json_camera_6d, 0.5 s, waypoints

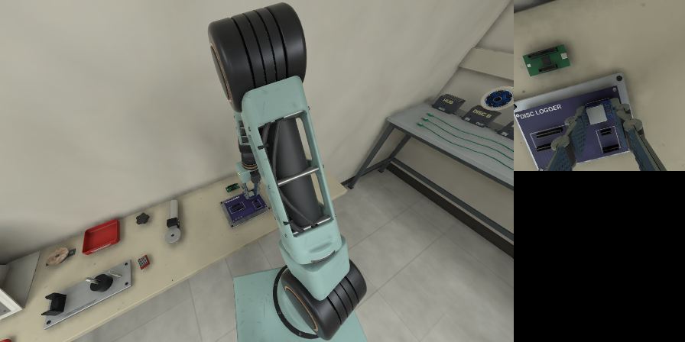R -24 95 759, 0 67 75, 88 -35 31, 35. Base. Camera 673, 0 -67 -74
{"arm": {"position": [-0.024, 0.095, 0.759], "rotation": [-0.467, -0.660, 0.589, 0.884, -0.347, 0.312], "gripper": 0.035}, "base": [0.000, 0.000, 0.000]}

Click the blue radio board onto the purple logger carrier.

{"arm": {"position": [-0.024, 0.094, 0.758], "rotation": [-0.467, -0.660, 0.589, 0.884, -0.347, 0.312], "gripper": 0.052}, "base": [-0.001, 0.001, 0.000]}
